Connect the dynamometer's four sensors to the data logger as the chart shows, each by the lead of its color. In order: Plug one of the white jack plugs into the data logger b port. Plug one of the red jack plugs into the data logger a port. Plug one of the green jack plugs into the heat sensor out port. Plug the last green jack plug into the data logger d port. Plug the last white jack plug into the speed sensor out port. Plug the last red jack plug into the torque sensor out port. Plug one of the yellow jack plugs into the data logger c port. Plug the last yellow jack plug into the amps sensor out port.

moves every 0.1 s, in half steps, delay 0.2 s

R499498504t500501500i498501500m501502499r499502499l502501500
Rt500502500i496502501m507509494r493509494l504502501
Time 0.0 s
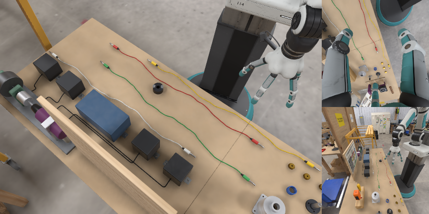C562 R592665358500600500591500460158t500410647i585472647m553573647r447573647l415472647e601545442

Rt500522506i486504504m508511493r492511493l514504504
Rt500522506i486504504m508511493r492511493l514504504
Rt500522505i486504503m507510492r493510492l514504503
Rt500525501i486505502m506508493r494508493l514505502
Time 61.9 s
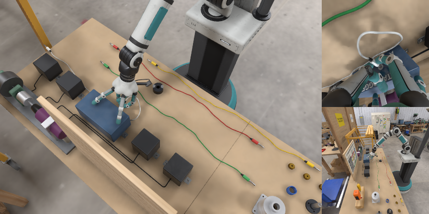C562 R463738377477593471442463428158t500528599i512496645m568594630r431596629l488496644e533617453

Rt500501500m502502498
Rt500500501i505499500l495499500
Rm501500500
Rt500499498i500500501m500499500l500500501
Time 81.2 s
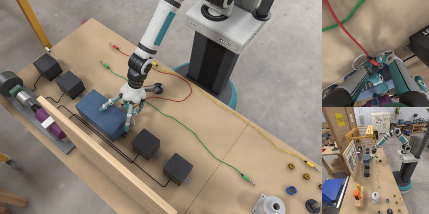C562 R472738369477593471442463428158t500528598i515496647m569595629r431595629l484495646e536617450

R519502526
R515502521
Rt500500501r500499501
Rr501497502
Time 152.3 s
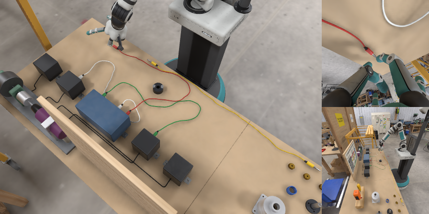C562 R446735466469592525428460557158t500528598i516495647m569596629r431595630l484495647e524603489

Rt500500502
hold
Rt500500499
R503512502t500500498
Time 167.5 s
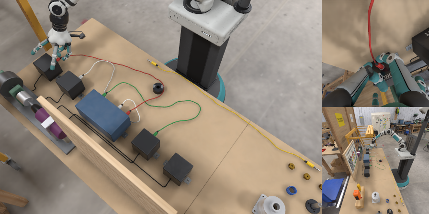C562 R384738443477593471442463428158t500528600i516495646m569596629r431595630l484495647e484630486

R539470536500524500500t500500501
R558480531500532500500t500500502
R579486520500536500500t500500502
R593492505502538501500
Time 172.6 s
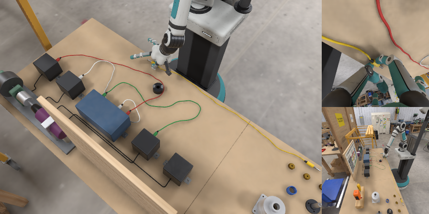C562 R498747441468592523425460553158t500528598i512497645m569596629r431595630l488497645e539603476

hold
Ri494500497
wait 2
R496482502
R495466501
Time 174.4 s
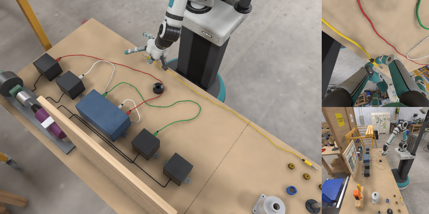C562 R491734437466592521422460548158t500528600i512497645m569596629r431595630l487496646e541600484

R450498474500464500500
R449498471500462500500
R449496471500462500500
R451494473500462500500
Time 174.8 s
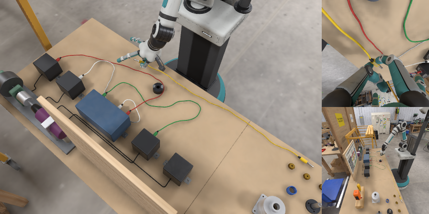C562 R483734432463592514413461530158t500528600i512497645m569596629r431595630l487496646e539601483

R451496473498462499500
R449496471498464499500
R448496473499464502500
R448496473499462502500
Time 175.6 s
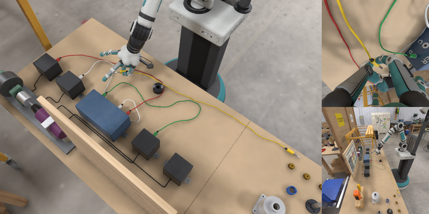C562 R461733418463592492410462479158t500528600i512497645m569596629r431595630l488496646e530603480

R486500458500462500500
R497502458500462500500
R506504452498462499500
R511506448498462499500
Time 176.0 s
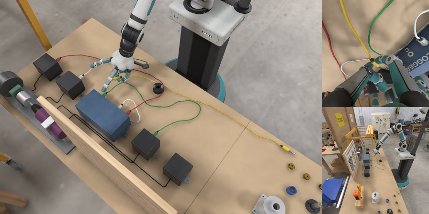C562 R457734408467593483419462455158t500528600i512497645m569596629r431595630l488496646e526606477

R511510451498464499500
R510512457498468499500
R508514467500474500500
R506512478500480500500
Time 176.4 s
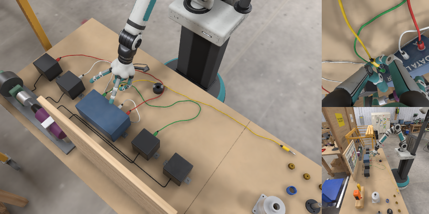C562 R459736397473593474434463435158t500528600i512497645m569596629r431595630l488496646e523608472

R505506489
R501500498498496499500
hold
hold
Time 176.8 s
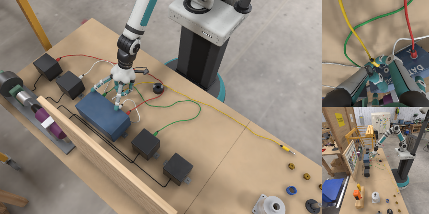C562 R460738392476593471442463428158t500528600i512497645m569596629r431595630l488496646e521611469

R496496491
R492494479
R489496477
R487496483
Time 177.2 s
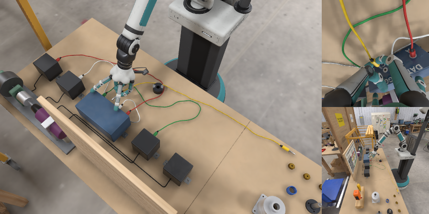C562 R459738391477593471442463428158t500528600i512497645m569596629r431595630l488496646e521611469

R487500490
R490502494
R488502493
R488500493
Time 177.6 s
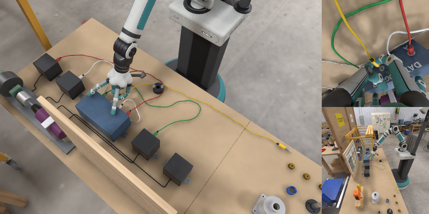C562 R457738387477593471442463428158t500528600i512497645m569596629r431595630l488496646e519613466

R488498493
R490496494
R493496496
hold
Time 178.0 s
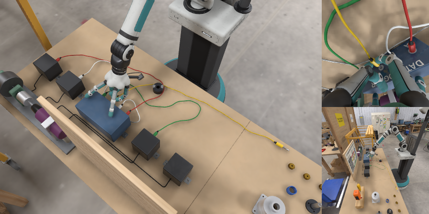C562 R454738385477593471442463428158t500528600i512495645m569596629r431595630l488495646e518615465

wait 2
Ri503499500l497499500
Ri504499500l496499500
Rt500500498i505498500l495499500
hold
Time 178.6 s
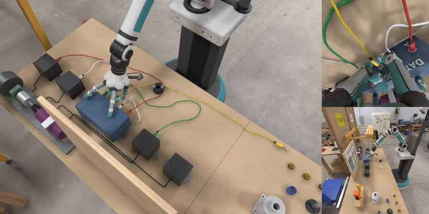C562 R454738385477593471442463428158t500528600i514494645m569596629r431595630l487493646e517615464

R501498503i500501501l500501501
Rl501502501
Rt500500501i498502501
Rt500500502
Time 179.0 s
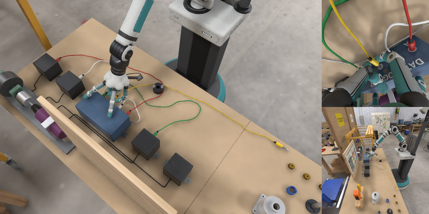C562 R454738384477593471442463428158t500528598i517493646m569596629r431595630l483493646e517615464

hold
Rt500500499
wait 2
R507500511t500500501
R514502523
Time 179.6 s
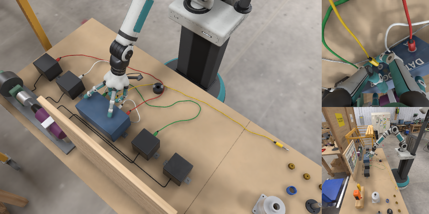C562 R454738384477593471442463428158t500528598i515495647m569596629r431595630l484494647e517615464

R517502527t500500502
R516502524t500500501r500499500
R509502515t500500498
Rm499499501r501498501
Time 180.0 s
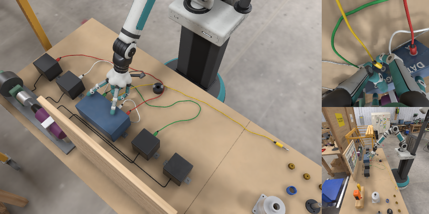C562 R456739388477593471442463428158t500528600i515495647m569596629r431595629l484494647e519613466

Rt500500499m499498501
R501500503r500499501
R502500504t500500502i494502500m499497502r499500500l505502500
Ri492503497r498500499l508503497
Ri490503495l509503496
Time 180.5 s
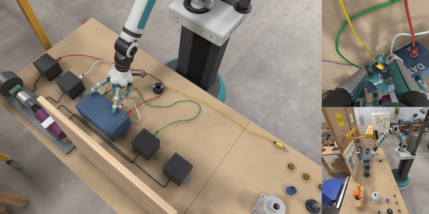C562 R457739389476593470442462428158t500528598i515495647m569595630r432594630l484494647e519613467

Rt500500498i489504494m500499500l510504495
Ri490503495m501499500r500499501l509503495
Ri490504494m502500499r501500501l510503495
Rt500500501r502500501
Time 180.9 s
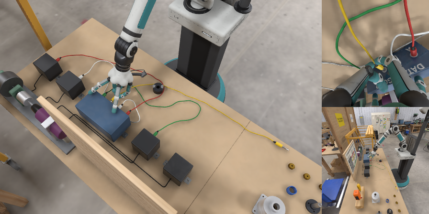C562 R457739389477593470442462428158t500528599i509497645m568594630r430595629l490497645e519612467

hold
hold
hold
hold
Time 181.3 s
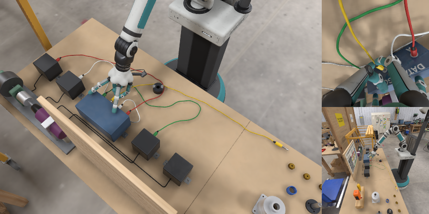C562 R457739390477593470442462428158t500528599i509498645m569595629r431596629l491498645e519612467

R494496494
R490494489
R486492484m499501500r500499500
R486492484t500500501
R484490483l509504495
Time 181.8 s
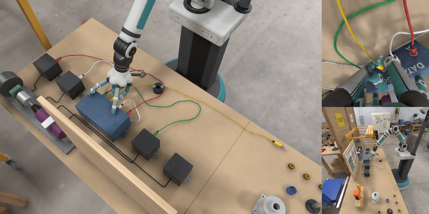C562 R456739388477593471442463428158t500528599i509498645m570594629r432595629l491498645e519613467

R483490482i490507493r498502498l509507494
R482492480t500499498l509509494
R484492481
R484494481
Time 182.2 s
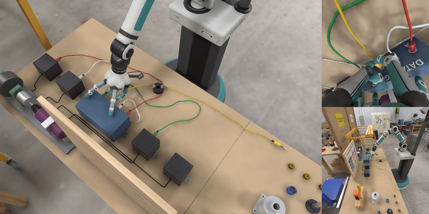C562 R454738386477593472442464427158t500528600i509494645m569595629r431594630l491494646e518614465

R484494481
R486494484
R488494488t500501502r501499501
R495496497
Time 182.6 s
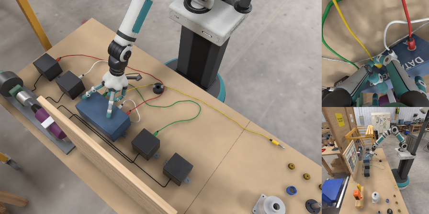C562 R453738384478593472441464427158t500527598i508492645m569595629r430596629l491492646e516616463

R501500503t500500499
R505502510
R509502512t500500499i490506493l510507494
R506500509i490503494l510502495
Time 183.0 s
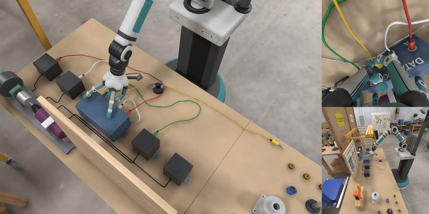C562 R453738384477593472442464427158t500528598i509496645m569595629r431595629l491496646e517616464

hold
hold
hold
Ri506498501l494498501
hold
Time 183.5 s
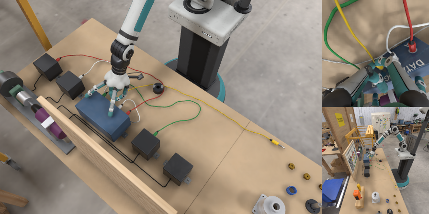C562 R454739385477593471442463428158t500528598i508500644m569595629r431595630l491500646e518614465

hold
Rt500500501i505497500l495497500
Ri504497502
Rt500500502l499498500
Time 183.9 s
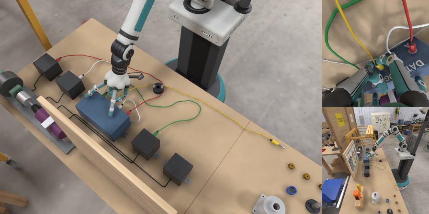C562 R455739386477593471442463428158t500528598i513499645m569595629r431595630l486498647e518614465

Rt500500501i501498502
Rt500500499
Rl501499500
Ri499500500
hold
Rt500500501
R500494504t500500502
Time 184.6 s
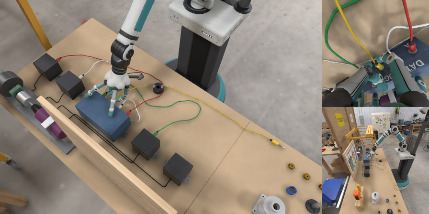C562 R455739386477593471442463428158t500528598i516495647m569595629r431595630l485495647e518614465

R505478510t500500501
R513462517500498500500t500500499
R531460530500490500500
R550468540500480500500
R574480524500474500500
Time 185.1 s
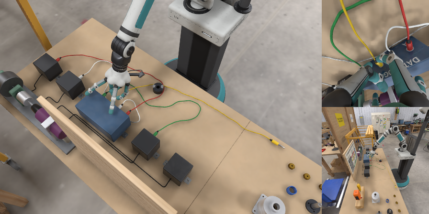C562 R456734387477593471442463427158t500528599i516495647m569595629r431595630l485495646e520612468

R595490497500474500500t500500501
R605496477500474500500t500500502
R605498470498472499500t500500501
R603498469499472497500t500500498
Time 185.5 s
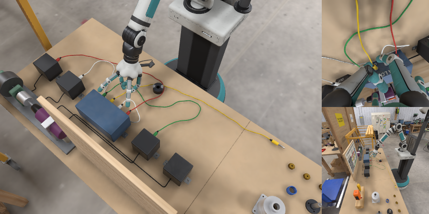C562 R471730391482593467455462419158t500528599i516495647m569595629r431595630l485495646e528606475

R603498469499472497500
R606500469498472499500t500500499
R607500467498472499500t500500501
R607498467501472498500t500500502
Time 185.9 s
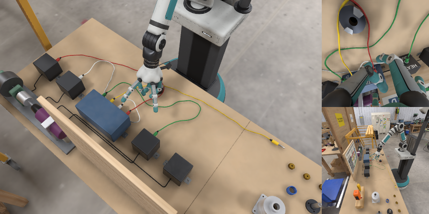C562 R494730383489593464473462412158t500528598i516495647m569595629r431595630l485495646e535604475

R606496469501472498500t500500502
R606496469498472499500t500500501
R604496468498472499500t500500498
R604498468498474499500
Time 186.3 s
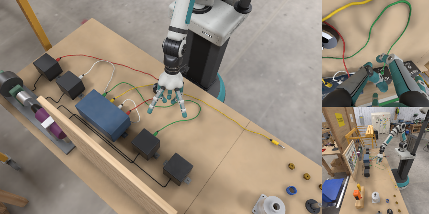C562 R517730376496593463492463408158t500528600i516495647m569595629r431595630l485495646e541604472

R604498468499474497500
R602498466499472497500t500500501
R602500466498472499500
R604498465498472499500t500500502
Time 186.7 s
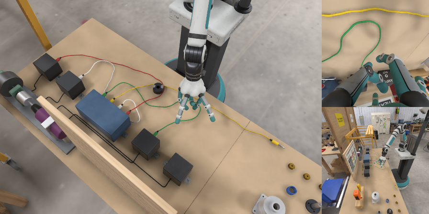C562 R540730368504593462510462408158t500528598i516495647m569595629r431595630l485495646e546605469

R605498466498472499500
R605496466499472497500t500499499
R604496468499472497500t500499498
R604496468498472499500t500500499
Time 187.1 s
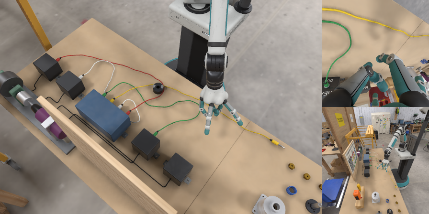C562 R565730359513592464531462413158t500528600i516495647m569595629r431595630l485495646e554609461

R606496469498472499500
R604496468498472499500t500500501
R603498469499472497500t500500502
R603502469499472497500t500500501
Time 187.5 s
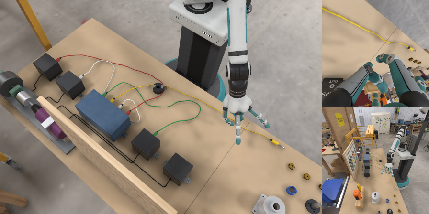C562 R588730351520592467548462421158t500528599i516495647m569595629r431595630l485495646e561615454

R603506469498474499500t500500498
R600512470498474499500
R592518472498474499500t500500499
R573518477498480499500
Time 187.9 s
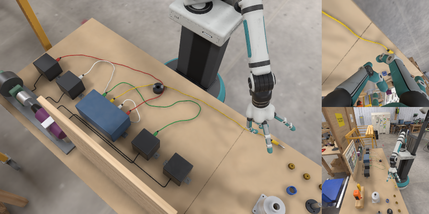C562 R608731345526592471561461431158t500528599i516495647m569595629r431595630l485495646e568621448

R552514485497486498500t500500502
R525506494
hold
R499496502t500500498
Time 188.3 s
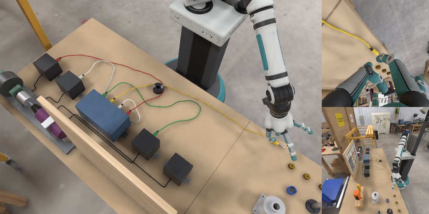C562 R625735339530592475571461442158t500528599i516495647m569595629r431595630l485495646e575631441

hold
Rt500500499
Rt500500501
R501508503500496500500
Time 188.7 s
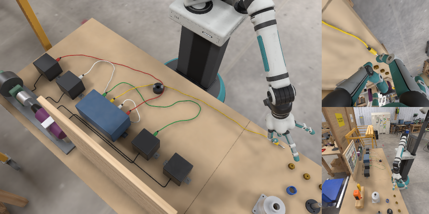C562 R625735339531592475571460442158t500528598i516495647m569595629r431595630l485495646e575631441

R502528501500488500500t500500502
R502540501500486500500t500500501
R502536501500490500500t500500498
R502530501
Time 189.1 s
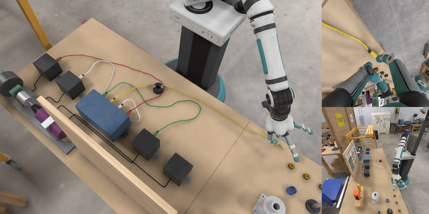C562 R626740339532592477574460446158t500528600i516495647m569595629r431595630l485495646e575633439

R501526503t500500499
R500520504
Rt500500502
hold
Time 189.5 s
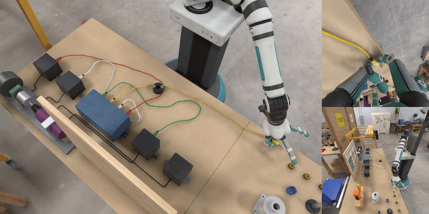C562 R626746338533592478576460448158t500528598i515496646m569595629r431595630l485495646e576637436

R499504502i501497501l499498501
Rt500500498i502495501l499497502
Ri489501494l510502495
Ri488502494l511503494
Rt500500501i491503495l508502495
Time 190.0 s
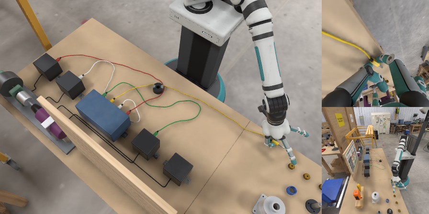C562 R626746338533592477576460448158t500528598i515496646m569595629r431595630l486496646e576637436

Ri493501497l507499497
Rt500500502i493500497
hold
Rt500500499i494500497
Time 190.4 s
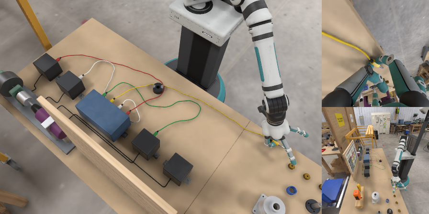C562 R626747338533592477576460448158t500528598i512497645m569595629r431595630l487498645e576638436

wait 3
R501484503
R498466503
R490452501
R481450500
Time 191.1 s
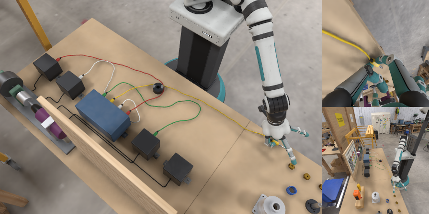C562 R626745338533592477576460448158t500528598i512497645m569595629r431595630l487496645e576637436

R479456499t500499499
R481466500
R490482501t500500501
R496492502
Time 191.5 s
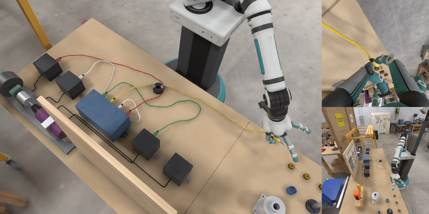C562 R622736338533592477576460448158t500527597i512497645m569595629r431595630l487496645e573632439

Rt500501502
hold
hold
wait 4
R486496501500508500500
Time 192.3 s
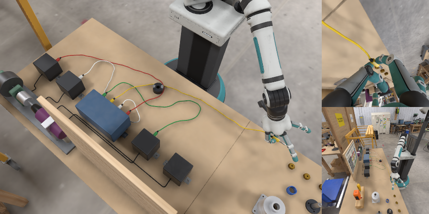C562 R622735338533592477576460448158t500528599i512497645m569595629r431595630l487496645e573631439

R469496497500518500500
R453496497500526500500
R443496493500532500500
R437494492500536500500
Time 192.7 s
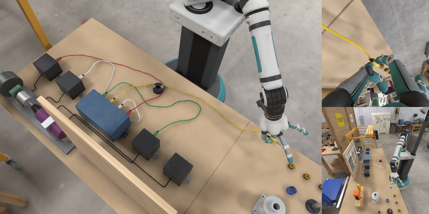C562 R617735337531592475571460442158t500528599i512497645m569595629r431595630l487496645e571630440

R435496491502538501500
R437494492500538500500
R436496494500538500500
R436496494500536500500
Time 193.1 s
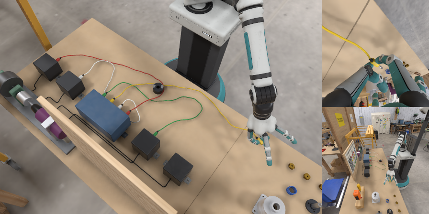C562 R602734334522592468550461423158t500528599i512497645m569595629r431595630l487496645e567627442

R437496492502536501500
R437494492501538503500
R439496493499538502500
R436496494500538500500
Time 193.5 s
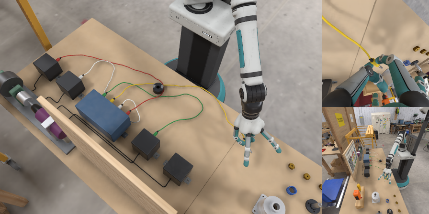C562 R590734332514592464530461413158t500528599i512497645m569595629r431595630l487496645e564625443

R434496493502536501500
R435496491502536501500
R434496493500538500500
R434496493499538502500
